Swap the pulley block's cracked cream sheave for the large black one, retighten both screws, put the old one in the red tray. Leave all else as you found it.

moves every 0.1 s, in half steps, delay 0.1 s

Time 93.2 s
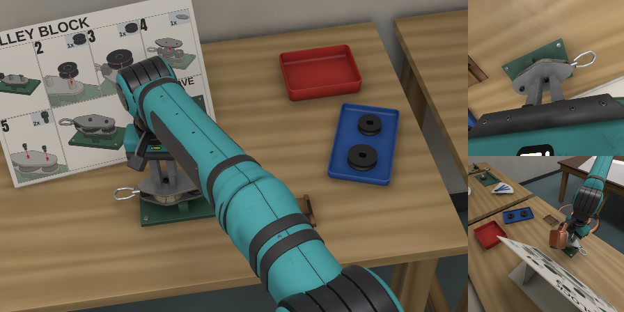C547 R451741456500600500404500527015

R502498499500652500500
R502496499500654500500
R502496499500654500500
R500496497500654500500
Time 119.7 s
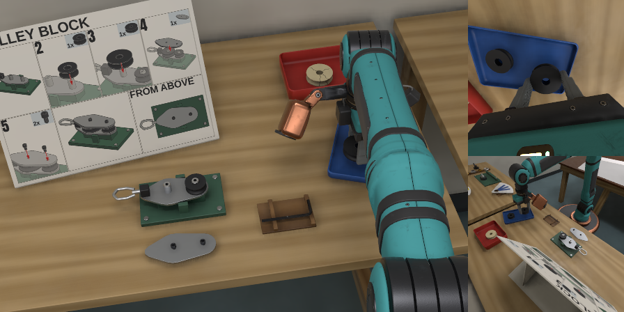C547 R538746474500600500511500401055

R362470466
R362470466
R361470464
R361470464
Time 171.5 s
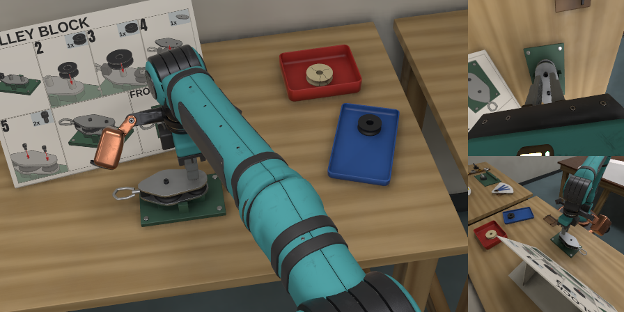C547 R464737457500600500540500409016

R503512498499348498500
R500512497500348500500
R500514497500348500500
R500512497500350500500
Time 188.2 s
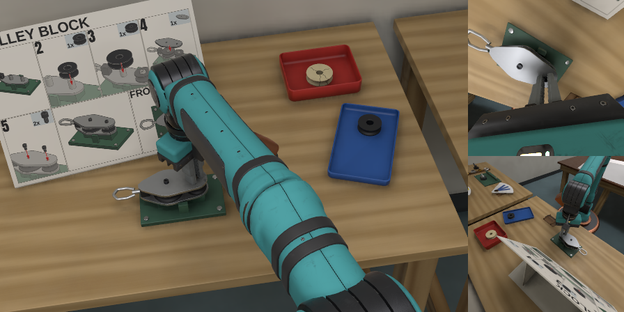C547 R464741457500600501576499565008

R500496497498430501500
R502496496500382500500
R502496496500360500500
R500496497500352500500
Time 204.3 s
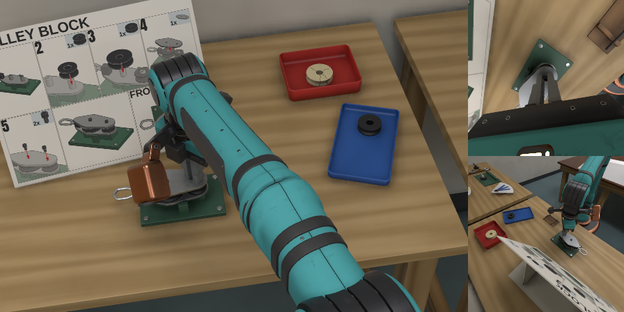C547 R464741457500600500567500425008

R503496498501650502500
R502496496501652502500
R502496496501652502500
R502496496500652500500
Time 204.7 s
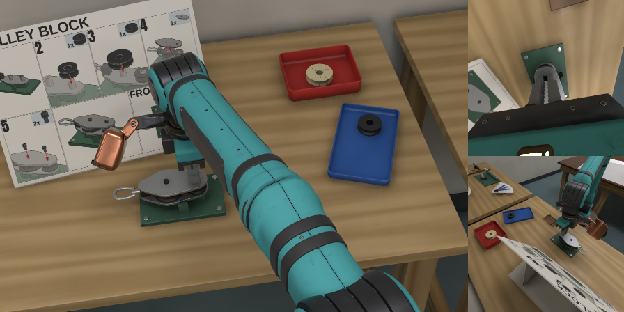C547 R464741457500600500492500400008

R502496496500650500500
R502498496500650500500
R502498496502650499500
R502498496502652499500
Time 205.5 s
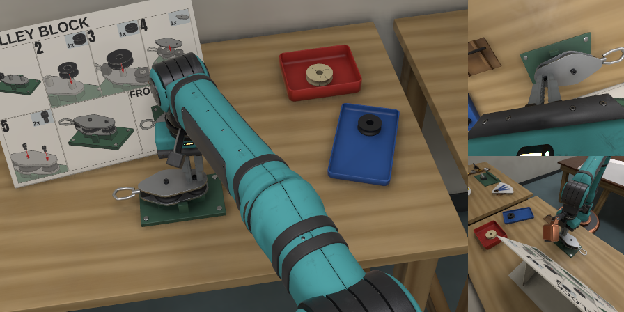C547 R464741457499600501401499515008

R502498496499650498500
R502498496499652498500
R501498494500652500500
R502498496500652500500
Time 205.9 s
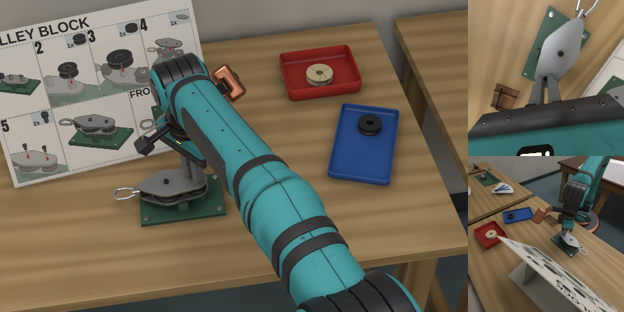C547 R464741457500600501443499582008

R502498496498652501500
R502498496497652500500
R502498496497652500500
R502498496498652501500
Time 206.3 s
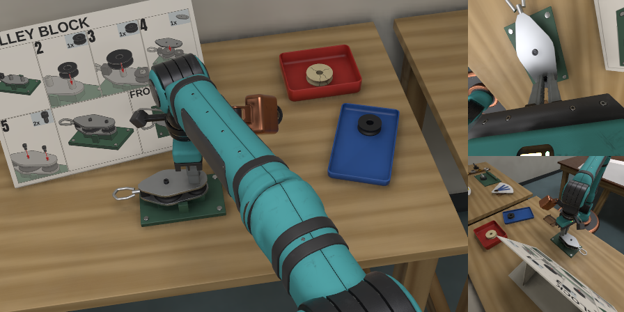C547 R464741457500600501520499598009

R500498497498638501500
R500498497498598501500
hold
hold
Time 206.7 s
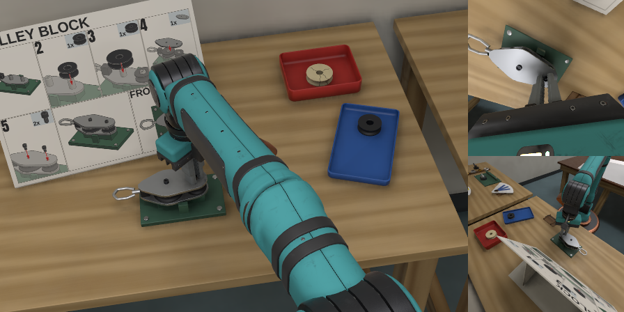C547 R464741457500600500577500563008

hold
hold
hold
hold
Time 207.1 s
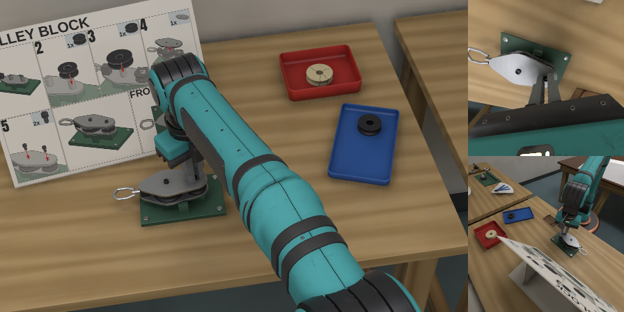C547 R464741457500600500581500559008

hold
hold
R500498497500500500514
R500498497500500500512
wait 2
R503490498500476500500
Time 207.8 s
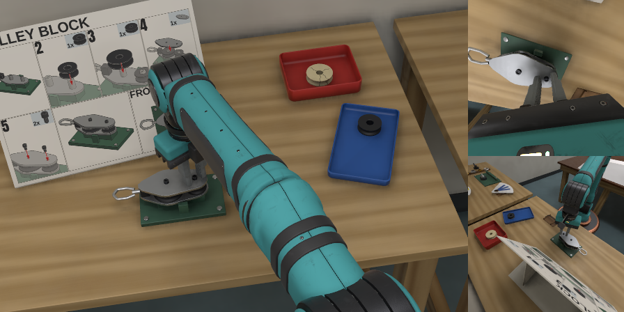C547 R464742457500600500581500559020

R503480498500432500500
R506474495500390500500
R514476492500364500500
R526484488501354502505
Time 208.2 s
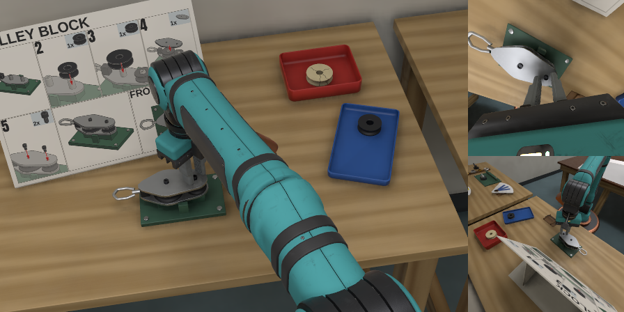C547 R464739457500600500555500584020

R539492482501354502500
R550498479501356502500
R556502477502358499497
R557506476502358499500
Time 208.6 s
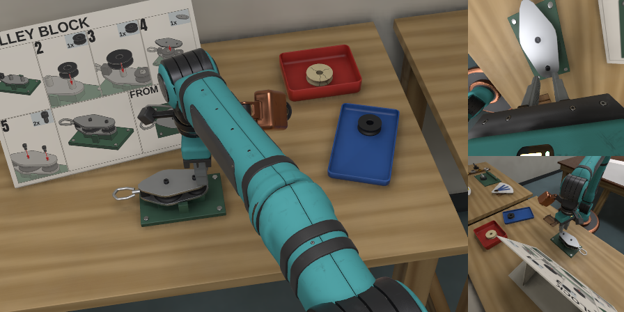C547 R470738455499600500480500598025

R557508476502358499500
R559506475501358502500
R559508475500360500500
R560506476501360502500
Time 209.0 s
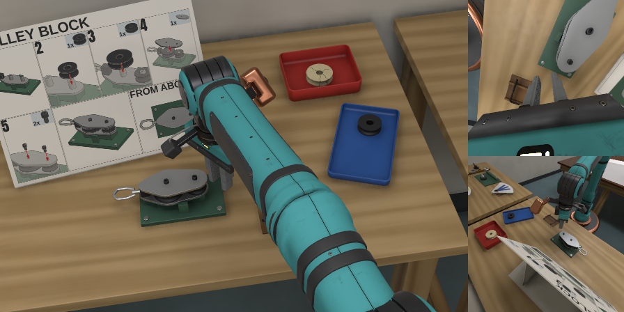C547 R479740451500600500417500556022

R557506476501360502500
R557506476501358502500
R558506477500358500500
R559506475502358499500
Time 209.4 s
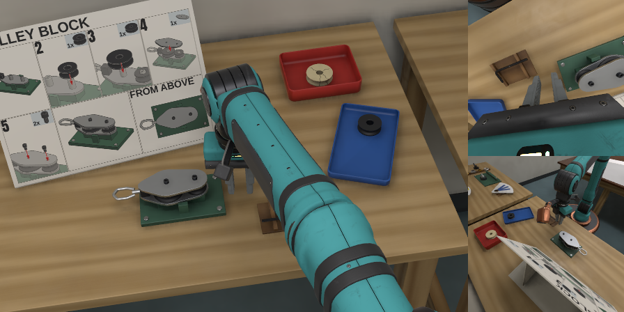C547 R487741448500600500401500484022

R559508475500358500500
R559506475500360500500
R559506475500360500500
R558506477500360500500
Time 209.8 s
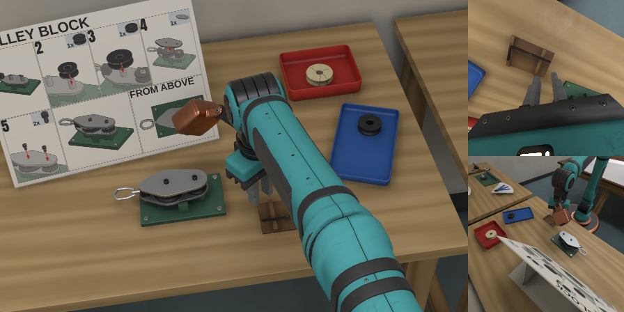C547 R496743444500600500440500420022

R558508477500362500500
R544504481500392500500
R529502488500434500500
hold
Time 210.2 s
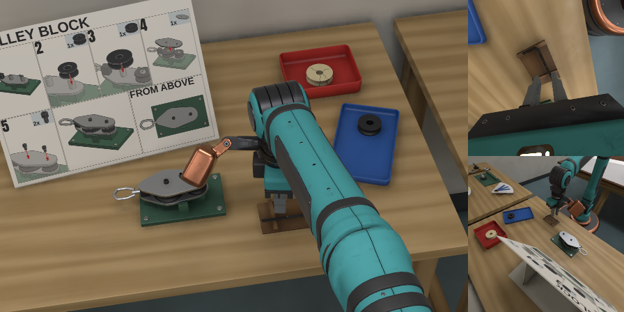C547 R504744441500600501504501400022

hold
hold
R500496497
hold
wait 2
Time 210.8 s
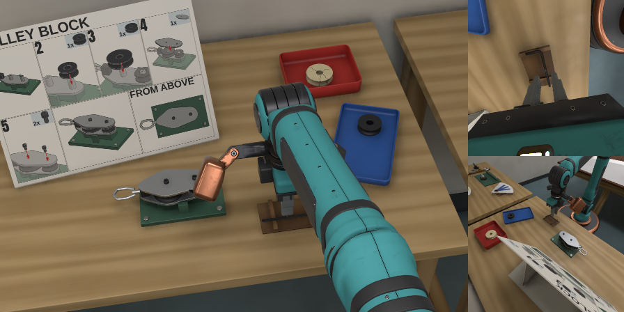C547 R505744441500600500511500401022

R500496497
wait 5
R502512499
R502528499
R502542499499500498500
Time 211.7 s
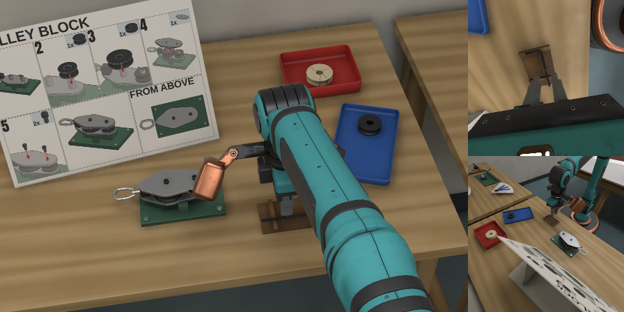C547 R505746441500600500511500401022

R500546497
R500542497
R500536497
R500524497
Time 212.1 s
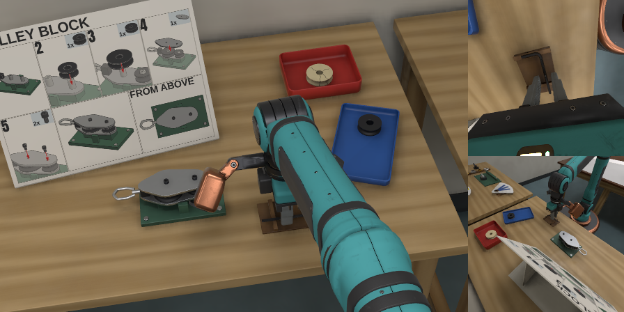C547 R505753441501600500511500401022

R502516499
R500508497
hold
hold
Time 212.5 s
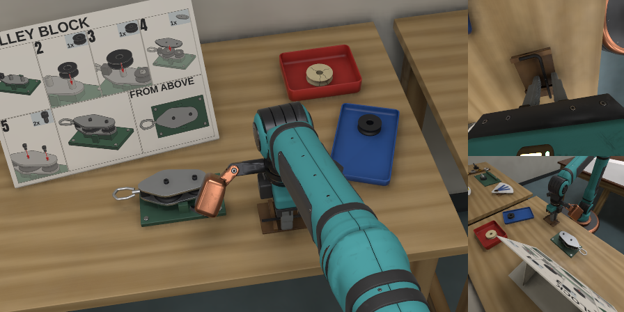C547 R505755441501600500511500401022

R502498499501500502478
hold
hold
R500498497500500500500
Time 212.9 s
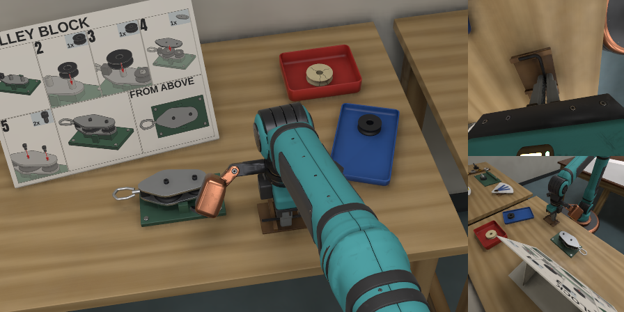C547 R505755441500600500511500401004

hold
hold
R502486499
R503474498
R503460498
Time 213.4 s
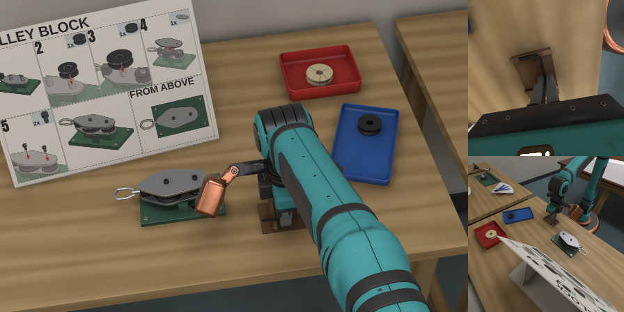C547 R505755441500600500511500401004

R500452497502496496500
R496448505508482474500
R491448512514462449500
R486450518520446428500
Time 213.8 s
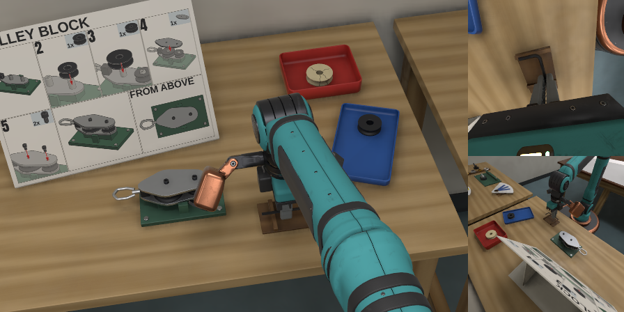C547 R505748441506600502516501401004

R483450523521436420500
R480448526522432417500
R478450527521428416500
R475452527518426415500
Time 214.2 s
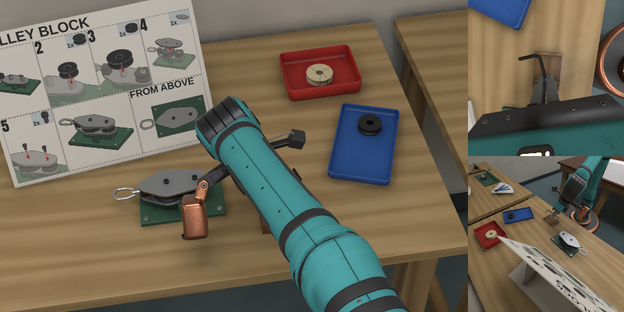C547 R502741445542588520547497412004

R471454528515424415500
R469456529512422415500
R465460530512422415500
R462464527509420414500
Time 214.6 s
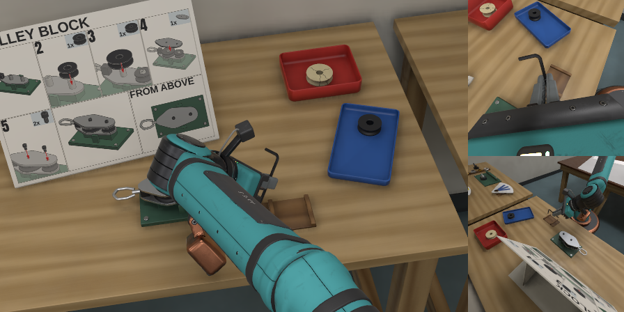C547 R498734450563561548573475436004

R457468526509420414500
R456472524507420414500
R453476524505420412500
R452480522504420411500
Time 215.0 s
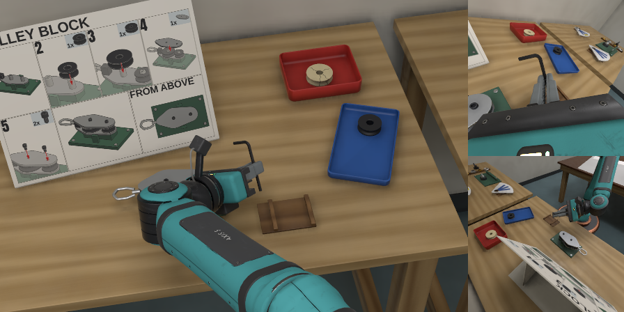C547 R492730454557530576574441467004

R448486520503422409500
R446494519504422408500
R447498516504422408500
R447504513506422407500
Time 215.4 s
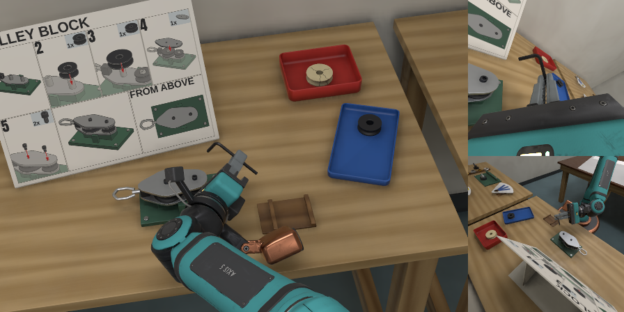C547 R484728458529507595545411493004

R450510511507426411500
R464516505504446434500
R481518502
R493512498
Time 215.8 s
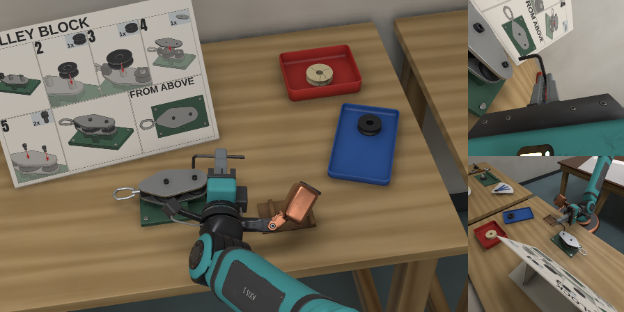C547 R476729461494500600504400500004

hold
hold
hold
hold
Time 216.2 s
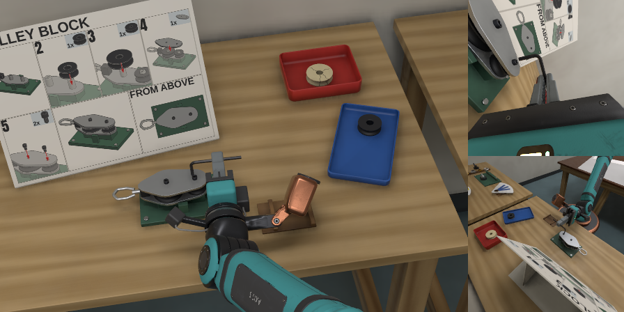C547 R476731461491500600500400500004

hold
R502498499
R504498499
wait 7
R502500499500498500500
R502504499500496500500
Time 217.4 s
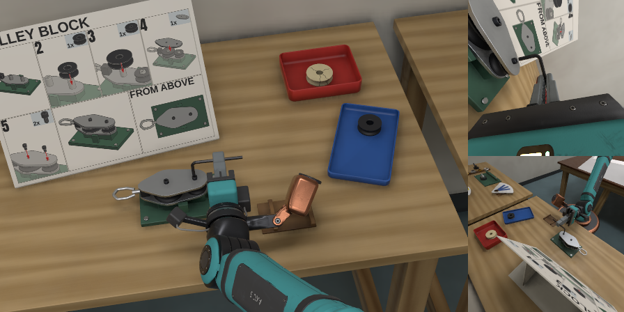C547 R476731461491500600500400500004

R502506499
R502506499
R502504496502502499500
R502504493502508499500
